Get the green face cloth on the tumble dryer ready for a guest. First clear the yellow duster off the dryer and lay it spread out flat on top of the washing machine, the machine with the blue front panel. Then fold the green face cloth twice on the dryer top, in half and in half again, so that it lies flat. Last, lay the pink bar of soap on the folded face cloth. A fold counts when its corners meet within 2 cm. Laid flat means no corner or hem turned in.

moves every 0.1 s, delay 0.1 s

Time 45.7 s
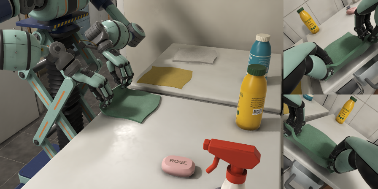C528 R464622470510599506597492477000t516554621i521569625m504566624r487563621e357558445 L477620504502599487416509553000t516446620i521432625m504430624r487433621e485599597

R529482489512499509500 L530483488499500515500e517481500
R533489488510499508500 L534490487501499513500e511485497
R533496488506499508500 L533498487503499510500e509482493
R527501490502500507500 L526502489503500507500m500501500e511478493
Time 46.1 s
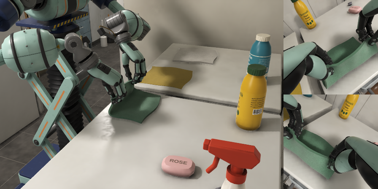C528 R475616466494597522597511478000t516554622i521569625m504566624r487563621e371574446 L489614500481598489416490553000t516446620i521432625m504430624r487433621e491591596

R520503492501500505500 L520503492502500505500e511478494
R509502496500500502500 L510502497501500502500i499506499e506487496
R502499499 Lt501494498r500501500
L498500501
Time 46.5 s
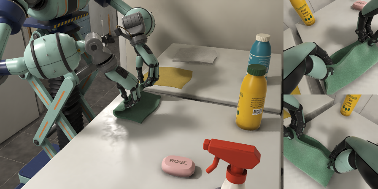C528 R484617463486596525596519479000t516553622i521569625m504566624r487563621e384581448 L498615496473596492417481553000t516446620i521432625m504430624r487433621e495584594

R498499500 Li500506498
Lt501493497m500502499
Li500507498
hold
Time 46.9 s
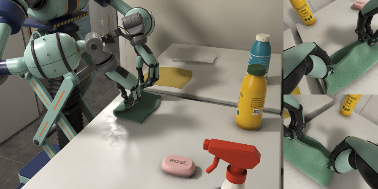C528 R484617463486596524596519479000t516553622i521569625m504566624r487563621e384581448 L498615496473596492417481553000t516445620i521432625m504430624r487434621e495584594

R498500499 L499499501m500501500
hold
R498499500
hold
hold
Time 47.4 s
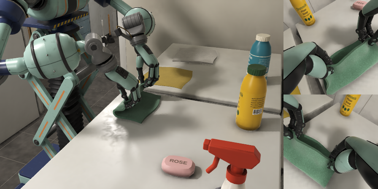C528 R484617463486596524596519479000t516553622i521569625m504566624r487563621e384581448 L498615496473596492417481553000t516444620i521432625m504430624r487434621e495584594

hold
R505504497501500503500 L505504498502499502500e502491494
R512509494501500506500 L511509495503499505500e504484491
R516513494501499507500 L515512494504499506500e503482489
R516514494501499507500 L515513494504499506500e500484486
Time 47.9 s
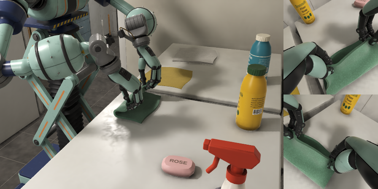C528 R486619461482595525595523479000t516553622i521569625m504566624r487563621e389582449 L500618495470595494418477552000t516444620i521432625m504431624r487434621e496581593

R513513495502500507500 L512512495504500506500e497487485
R508509497501500506500 L508509497503500505500e496490486
R503504499 L503504500
hold
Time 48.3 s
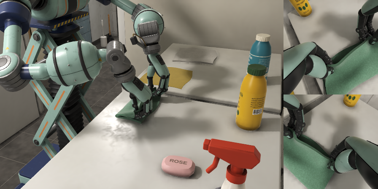C528 R492625459472592527592534481000t516553622i521568625m504566624r487563621e400585451 L505623492461592500420466550000t516444620i521432625m504431624r487434621e497575589

hold
R498499500 L498499501
Lt500495498
Rt500499500i499494499m500501501r500502501 Lt500504501i500505499r500499500
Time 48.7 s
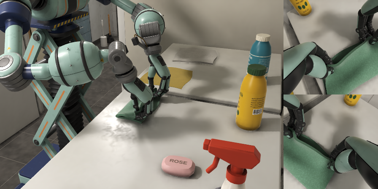C528 R493625459471592527592534481000t516553622i521568625m504566624r487563621e401585452 L506623492461592500420466550000t516444620i521432625m504431624r487434621e497575589

Rt499482503i500499500m500503501r500506501 Lt499520504i500501500m500499501r500496500
Rt499472502i500503500m500505501r500509501 Lt499530504i500497500m500498501r500494500
Rt499470502m500504501 Lt499531503
Rt500482500 Lt499518500
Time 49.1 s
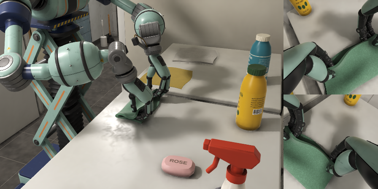C528 R493625459472592527592534481013t515540624i521567625m504569625r487568622e401585452 L506623492461592500420466550014t516460624i521433625m504430625r487431621e497575589

hold
Rt500499500 Lt500501500
R499498500 L499498501
R501492498 L503491501e501489494
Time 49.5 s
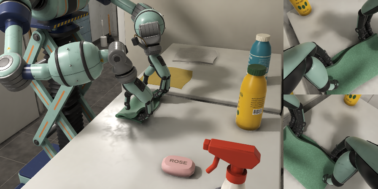C528 R493625459472592527592534481034t515522624i521571625m504571625r487572622e401585452 L506623492461592500420466550034t515478624i521429625m504429625r487428621e497575589

R504484496 L507483501e505479494
R506479494 L510478502e506476495
R506478494 L509477503e505478496
R503479499497502499500 L507480507500502498500e504488500
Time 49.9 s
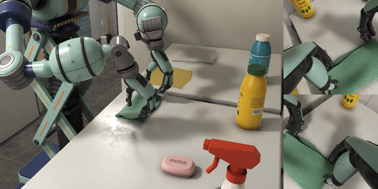C528 R495620457472592527592534481034t515522624i521571625m504571625r487572622e403583451 L508618492461592500420466550034t515477625i521429625m504429625r487428621e500568589

R500480505494503497500 L504483512500505496500
R497481511490505495500 L500484522500509493500
R495481516487507493500 L498483529499512490500
R496485523486508492500 L497483534499514489500
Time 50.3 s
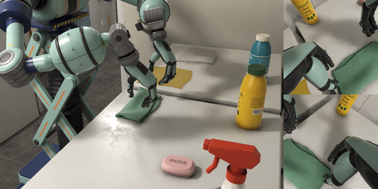C528 R496612458476595520592528474034t515522624i521571625m504571625r487572622e403580450 L511611497467594503422471556034t515477625i521429625m504429625r487428621e504564595

R498488526488509493500 L497483535499514489500
R500493520492513496500 L497484536500515489500
R501497512497516498500 L498485537500514489500
R501500510499518499500 L500485541499511492500
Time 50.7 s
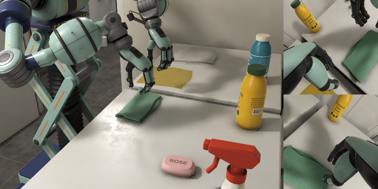C528 R496607467487599506589514457034t515522624i521571625m504571625r487572622e403582450 L511604512485599506432485572034t515477625i521429625m504429625r487428621e510562610

R501501511499518500500 L502485546498509494500e508494546
R502501512499518500500 L503486551498506497500e505495550
R503501513499518500500 L505487554498504498500e501496553
R502502514499518500500 L505488554498503499500
